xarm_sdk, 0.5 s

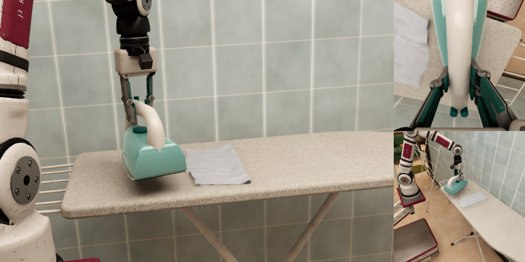R 705 -220 1038, 0 1 -100, -26 96 0, 28. Camera -384 -213 1302, 95 -12 -28, -14 -99 -5
arm.set_servo_cartesian([705.2, -220.0, 1038.1, 179.7, 0.3, -164.7])
arm.set_gripper_position(196)

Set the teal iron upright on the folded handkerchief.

arm.set_servo_cartesian([732.3, -329.3, 1041.8, 180.2, 0.1, -175.2])
arm.set_gripper_position(0)
